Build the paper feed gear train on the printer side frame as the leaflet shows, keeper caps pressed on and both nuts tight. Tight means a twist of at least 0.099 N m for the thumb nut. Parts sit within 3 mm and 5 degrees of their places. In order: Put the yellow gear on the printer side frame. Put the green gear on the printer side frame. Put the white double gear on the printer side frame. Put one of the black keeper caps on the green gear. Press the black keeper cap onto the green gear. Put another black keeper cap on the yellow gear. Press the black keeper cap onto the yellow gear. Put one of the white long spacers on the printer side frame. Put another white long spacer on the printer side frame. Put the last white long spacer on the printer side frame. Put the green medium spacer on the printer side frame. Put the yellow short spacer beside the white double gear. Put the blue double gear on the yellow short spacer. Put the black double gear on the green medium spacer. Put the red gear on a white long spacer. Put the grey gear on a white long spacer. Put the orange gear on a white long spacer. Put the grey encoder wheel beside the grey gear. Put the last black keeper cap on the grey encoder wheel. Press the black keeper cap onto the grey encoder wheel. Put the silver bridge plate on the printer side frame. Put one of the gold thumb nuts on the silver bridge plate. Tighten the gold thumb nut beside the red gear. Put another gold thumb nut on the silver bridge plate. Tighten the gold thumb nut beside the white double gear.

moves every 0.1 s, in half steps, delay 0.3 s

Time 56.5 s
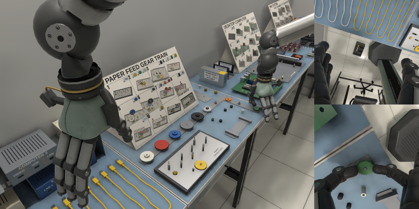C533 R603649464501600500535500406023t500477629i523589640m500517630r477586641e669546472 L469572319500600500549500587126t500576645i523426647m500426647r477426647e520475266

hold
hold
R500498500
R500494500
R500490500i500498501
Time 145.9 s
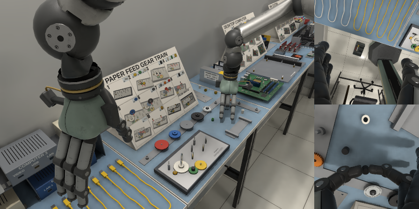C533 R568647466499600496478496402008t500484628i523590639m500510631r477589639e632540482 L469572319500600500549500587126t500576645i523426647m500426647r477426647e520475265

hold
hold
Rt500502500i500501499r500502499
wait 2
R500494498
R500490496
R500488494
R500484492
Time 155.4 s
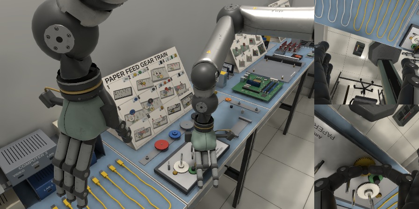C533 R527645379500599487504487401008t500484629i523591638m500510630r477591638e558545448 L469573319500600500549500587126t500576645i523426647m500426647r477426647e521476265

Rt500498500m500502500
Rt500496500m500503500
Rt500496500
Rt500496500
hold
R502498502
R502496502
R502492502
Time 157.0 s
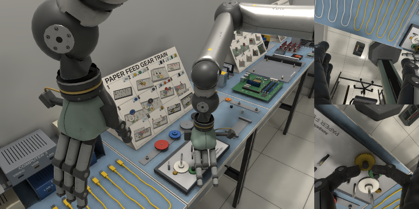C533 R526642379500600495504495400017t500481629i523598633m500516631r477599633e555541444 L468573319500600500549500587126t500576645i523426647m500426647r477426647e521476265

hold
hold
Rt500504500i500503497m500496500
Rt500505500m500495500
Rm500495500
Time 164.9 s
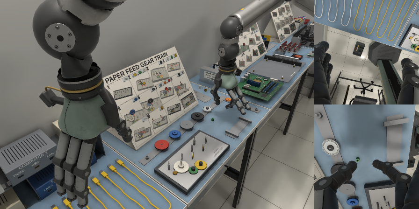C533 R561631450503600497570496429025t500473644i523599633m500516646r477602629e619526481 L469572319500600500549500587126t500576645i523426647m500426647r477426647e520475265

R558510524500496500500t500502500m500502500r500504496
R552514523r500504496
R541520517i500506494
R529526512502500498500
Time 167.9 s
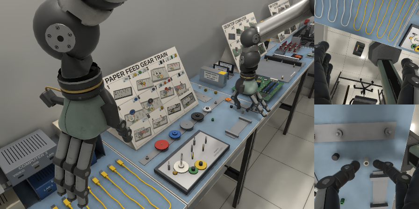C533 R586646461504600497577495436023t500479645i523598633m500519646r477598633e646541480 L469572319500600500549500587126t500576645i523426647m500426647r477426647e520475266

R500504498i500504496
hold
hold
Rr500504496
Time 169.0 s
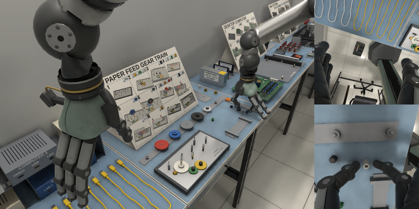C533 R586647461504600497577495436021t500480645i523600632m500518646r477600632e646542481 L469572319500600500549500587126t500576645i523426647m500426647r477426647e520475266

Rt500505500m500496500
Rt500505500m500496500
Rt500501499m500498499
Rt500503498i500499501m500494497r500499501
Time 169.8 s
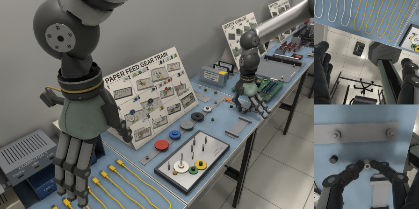C533 R586647461504600497577495436008t500487645i523601630m500513646r477601630e646542481 L469572319500600500549500587126t500576645i523426647m500426647r477426647e520475266

Rr500496503
hold
Ri500499500
hold
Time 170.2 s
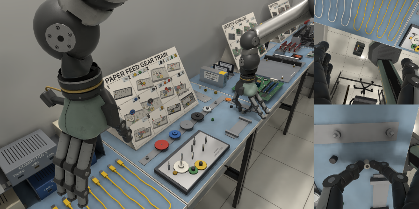C533 R586647461504600497577495436007t500488645i523596635m500512646r477594636e646542481 L469572319500600500549500587126t500576645i523426647m500426647r477426647e520475266

hold
hold
R500494498
R500490498
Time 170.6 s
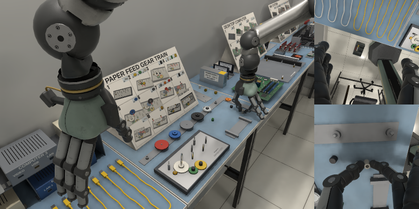C533 R586647461504600497577495436007t500488645i523591639m500512647r477591639e646542481 L469572319500600500549500587126t500576645i523426647m500426647r477426647e520475266

R502488498
R502486498
R502484498
R502482498
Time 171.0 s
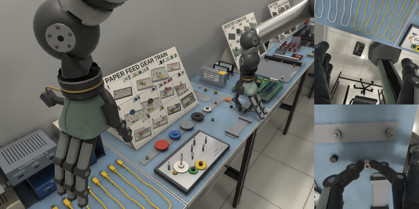C533 R586647461504600497577495436007t500488645i523588640m500512647r477591639e646542481 L469572319500600500549500587126t500576645i523426647m500426647r477426647e520475266

R502482498
R502484498
R502488500
hold
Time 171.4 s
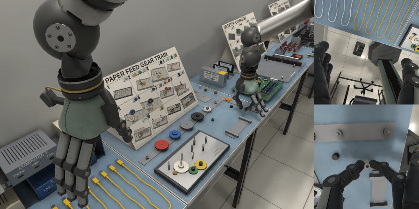C533 R586643461504600497577495436007t500488645i523588640m500512647r477591639e648541480 L469572319500600500549500587126t500576645i523426647m500426647r477426647e520475266

R500496498
R500498498
hold
hold
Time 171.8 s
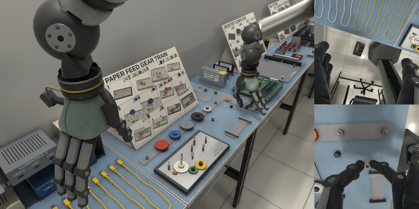C533 R587641461504600497577495436007t500488645i523588640m500512647r477591639e648541480 L469572319500600500549500587126t500576645i523426647m500426647r477426647e520475266

R500494498
R500490496
R498484494
R498476494
R496468492
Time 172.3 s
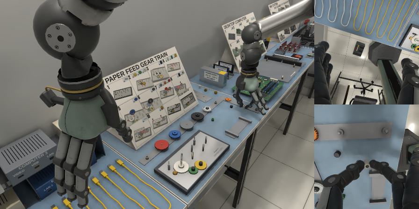C533 R586641461504600497577495436007t500488645i523588640m500512647r477591639e648541480 L469572319500600500549500587126t500576645i523426647m500426647r477426647e520475266

R491464491
R481462485
R473462480500498500500
R458468475
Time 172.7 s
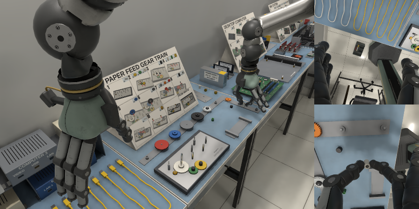C533 R585636460504600497577495436007t500488645i523588640m500512647r477591639e648540480 L469572319500600500549500587126t500576645i523426647m500426647r477426647e520475266

R448480471500498498500
R440490468500496498500e412472507
R434494464e406472502
R430498462500496500500e402468496
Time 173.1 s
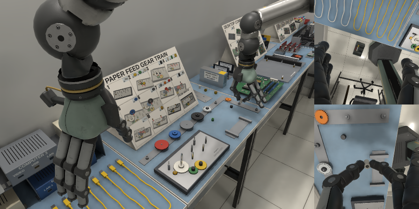C533 R579629456504600497577495437007t500488645i523588640m500512647r477591638e642537481 L469572319500600500549500587126t500576645i523426647m500426647r477426647e520475266

R430500462500496498500e399470490
R427498460500496498500e401478484
R427500456500496498500e405488480
R429498448498494500500e406492474
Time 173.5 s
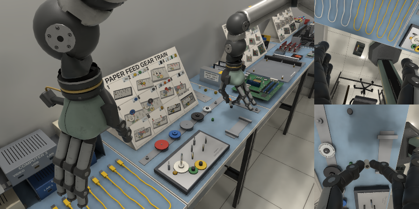C533 R565628449505600497579494439007t500488645i523588640m500512647r477591638e622531482 L469572319500600500549500587126t500576645i523426647m500426647r477426647e520475266

R436496440500494500500e412492469
R446496433500496500500e416496465
R452496429500496500500
R455496427500496500500
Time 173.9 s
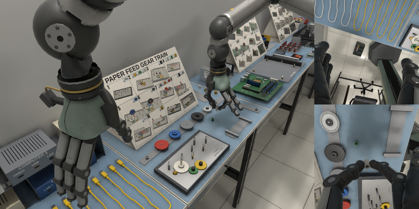C533 R547628439507600497581493442007t500488645i523588640m500512647r477591638e596526476 L469572319500600500549500587126t500576645i523426647m500426647r477426647e520475266

R459500426500496498500e425490451
R460498430e431476446
R462496432500496500500e437484448
R466496438e447498455
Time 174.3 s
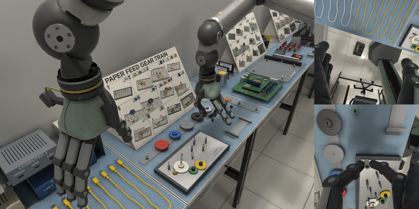C533 R538627425508600498583492444007t500488645i523588640m500512647r477591638e583526469 L469572319500600500549500587126t500576645i523426647m500426647r477426647e520475265

R470500444e453506459
R471502450498500500500
R473504454
R477506459
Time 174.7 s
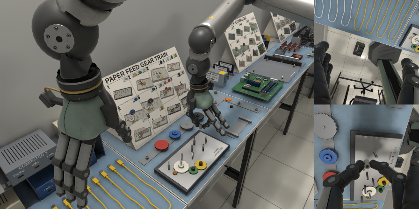C533 R529627411509600498584492446007t500488645i523588640m500512647r477591638e570523458 L469573319500600500549500587126t500576645i523426647m500426647r477426647e520475265

R480508467
R487512479
R493514488
R498512494
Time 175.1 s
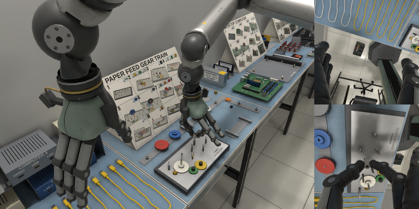C533 R522628399509600498584491446007t500488645i523588640m500512647r477592638e560526449 L468573319500600500549500587126t500576645i523426647m500426647r477426647e520475265

R500508498
R502504500
hold
hold
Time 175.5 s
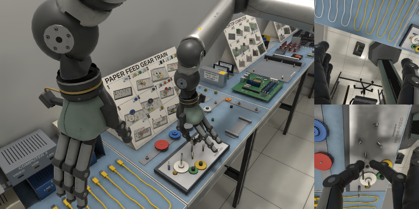C533 R520631397509600497584491446007t500488645i523588640m500512647r477592638e558527447 L469573319500600500549500587126t500576645i523426647m500426647r477426647e520475265

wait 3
R504500502
hold
R504498502
hold
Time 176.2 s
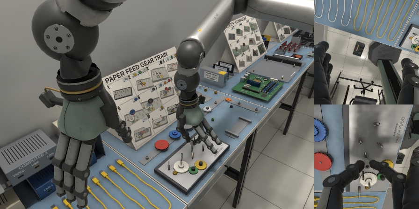C533 R520632397509600497584491446007t500488645i523588640m500512647r477592638e558528447 L469573319500600500549500587126t500576645i523426647m500426647r477426647e520475265

hold
R504500502
R504502502
R504502502
R504502502
R504504502
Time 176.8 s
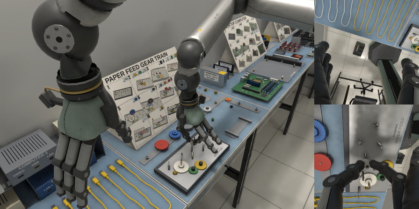C533 R520632397509600497584491446007t500488645i523588640m500512647r477592638e559528448 L469573319500600500549500587126t500576645i523426647m500426647r477426647e520475265

hold
R502500502
hold
hold
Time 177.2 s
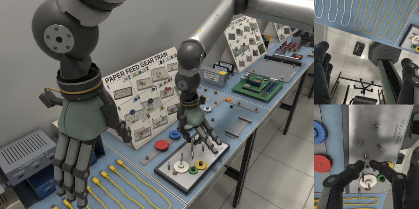C533 R520633397509600497584491446007t500488645i523588640m500512647r477592638e559528448 L469573319500600500549500587126t500576645i523426647m500426647r477426647e520475265

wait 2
R502500500
hold
R502500500
R502500500
R502502500
R502502500
R500502500
R500504502
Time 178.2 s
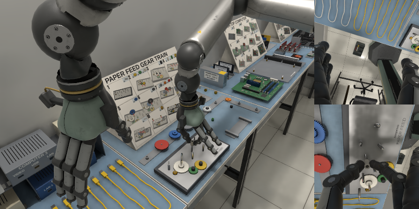C533 R520633397509600497584491446007t500488645i523588640m500512647r477592638e558529448 L469573319500600500549500587126t500576645i523426647m500426647r477426647e520475265

R502506502
R504504500
R502504500
R502504502
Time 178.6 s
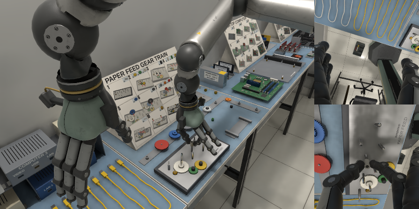C533 R520634397509600497584491446007t500488645i523588640m500512647r477592638e558529447 L469573319500600500549500587126t500576645i523426647m500426647r477426647e520475265

R504506502
R504506502
R502506500
R502506500
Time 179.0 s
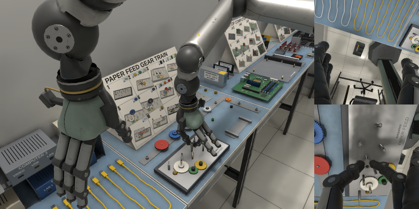C533 R520636397509600497584491446007t500488645i523588640m500512647r477592638e558530447 L469573319500600500549500587126t500576645i523426647m500426647r477426647e520475265

R502506502
R502504502
R504504502
R502506500
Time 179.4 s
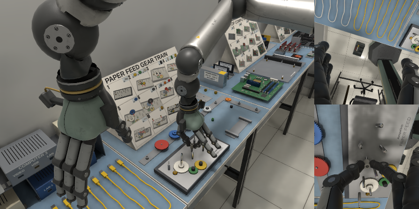C533 R520637397509600497584491446007t500488645i523588640m500512647r477592638e558531447 L469573319500600500549500587126t500576645i523426647m500426647r477426647e520475265

R502506500
R502506500
R502506500
R502506500
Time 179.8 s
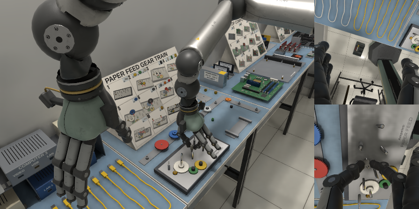C533 R520639397509600497584491446007t500488645i523588640m500512647r477592638e557532447 L469573319500600500549500587126t500576645i523426647m500426647r477426647e520475265

R502506502
R504504502
hold
R502502500
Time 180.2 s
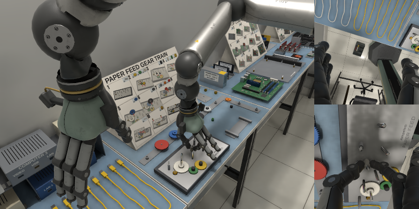C533 R520640397509600497584491446007t500488645i523588640m500512647r477592638e557533447 L469573319500600500549500587126t500576645i523426647m500426647r477426647e520475265

hold
hold
hold
Rt500502499i500503498m500497499r500501499
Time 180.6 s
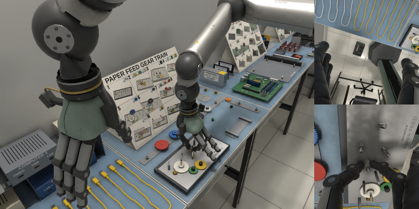C533 R520641397509600497584491446007t500488645i523588640m500512647r477592638e557534447 L469573319500600500549500587126t500576645i523426647m500426647r477426647e520475265

Rt500501500i500501500m500499500r500501500
Rt500499500m500501500
Rt500499500r500501499
Rt500498500m500501500
Rm500501500r500498501
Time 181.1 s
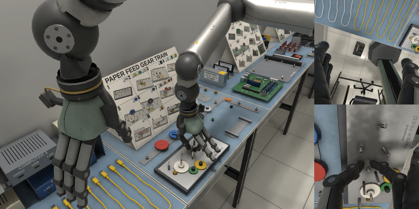C533 R520641397509600497584491446008t500488645i523588640m500513647r477591639e557534447 L469573319500600500549500587126t500576645i523426647m500426647r477426647e520475265

Rt500495500m500505500r500499501
Rt500493500i500507495m500506500r500506496
Ri500510492r500509493
Rm500502500
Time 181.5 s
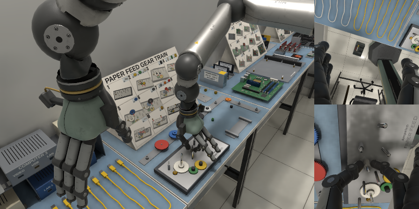C533 R520641397509600497584491446011t500486645i523589640m500514647r477591638e557534447 L469573319500600500549500587126t500576645i523426647m500426647r477426647e520475265

Ri500508493
Ri500506495r500504497
R504496502r500503497
R504492502r500504497
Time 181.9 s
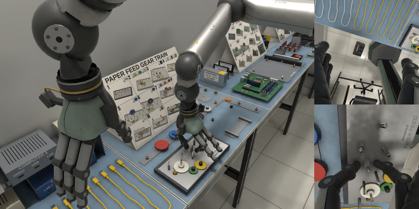C533 R520641397509600497584491446022t500480645i523597634m500520647r477596635e557534447 L469573319500600500549500587126t500576645i523426647m500426647r477426647e520475265

R504482502r500504497
R502472500r500507494e502478498
R504462504r500504496
R509456511r500503497
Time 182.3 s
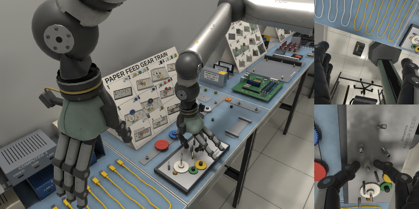C533 R520640397509600497584491446023t500479645i523602629m500520647r477597634e558533447 L469573319500600500549500587126t500576645i523426647m500426647r477426647e520475265

R520458527
R533472544500502500500
R542482558500508500500
R546492565500518500500
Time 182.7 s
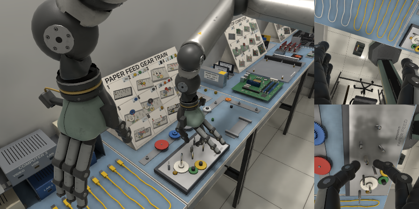C533 R521633398509600497584491446023t500479645i523602629m500520647r477601630e559528449 L468573319500600500549500587126t500576645i523426647m500426647r477426647e521475265

R546496571500524500500
R547498575500530500500e567498554
R549498575500534500500
R553498575500536500500
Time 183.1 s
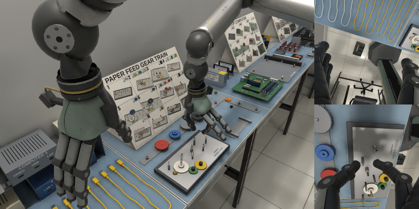C533 R528629410508600497580491440023t500479645i523602629m500520647r477603629e570525459 L469572319500600500549500587126t500576645i523426647m500426647r477426647e520475265

R551498575500534500500
R549498577500534500500
R549500577500536500500e582506535
R551500581500536500500e588506531
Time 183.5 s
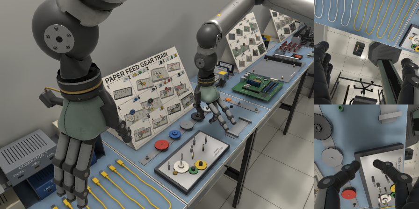C533 R540629428507600494561491421023t500479645i523602629m500520647r477603629e591526473 L469572319500600500549500587126t500576645i523426647m500426647r477426647e520475265

R551500581500536500500e588508525
R551502577500536500500e583512519
R549498577500536500500
R549498575502534500500
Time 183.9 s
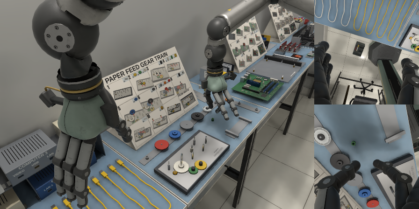C533 R549629443505600493541491409023t500479645i523602629m500520647r477603629e605527479 L469572319500600500549500587126t500576645i523426647m500426647r477426647e520475265

R547498575502534500500
R539498576500534502500
R529498582500536500500
R519498585502536500500
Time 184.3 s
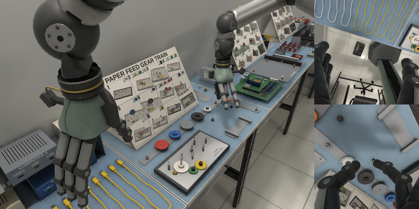C533 R560629460503600491515491402023t500479645i523602629m500520647r477603629e624530482 L469572319500600500549500587126t500576645i523426647m500426647r477426647e520475265

R507500584502534500500
R497498588502536500500e494496500
R491498589502536500500e480492501
R487500587502534502500e474496502
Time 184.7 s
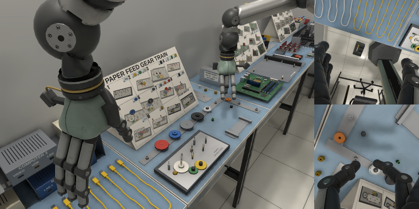C533 R566629477500600491489491401023t500479645i523602629m500520647r477603629e635533482 L469572319500600500549500587126t500576645i523426647m500426647r477426647e520475266

R481502583502534502500
R473500580502534500500
R461496575502532500500
R450496567502528502500
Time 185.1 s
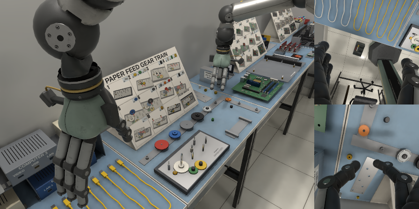C533 R564630499497600492461491408023t500479645i523602629m500520647r477603629e631533482 L469572319500600500549500587126t500576645i523426647m500426647r477426647e520475266

R447504557502520502500
R451514547502510500500
R460526535
R473536522
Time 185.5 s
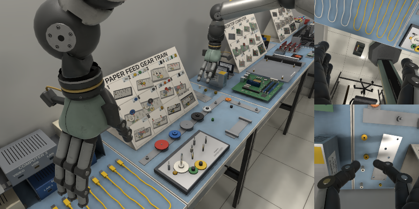C533 R556629514495600493443491418023t500479645i523602629m500520647r477603629e620533482 L469572319500600500549500587126t500576645i523426647m500426647r477426647e520475266

R489540511
R496536506
R500526502
R500516500
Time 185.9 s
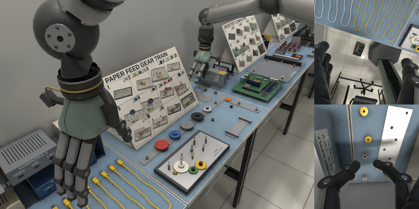C533 R548635522495600493439491421023t500479645i523602629m500520647r477603629e604538479 L469573319500600500549500587126t500576645i523426647m500426647r477426647e520475265

R502508498
hold
R502498498
hold
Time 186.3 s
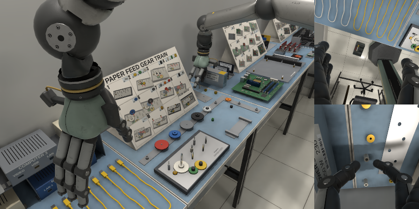C533 R547642523495600493439492421023t500479645i523602629m500520647r477603629e601542479 L469572319500600500549500587126t500576645i523426647m500426647r477426647e520475265

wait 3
R500496496
hold
hold
R502498496
hold
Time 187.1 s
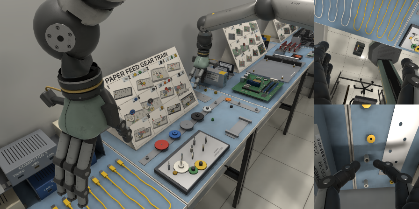C533 R547642523495600494439492421023t500479645i523602629m500520647r477603629e601542479 L469572319500600500549500587126t500576645i523426647m500426647r477426647e520475265

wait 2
R502502496
R502506496
R504508496
R502508496
R502510496
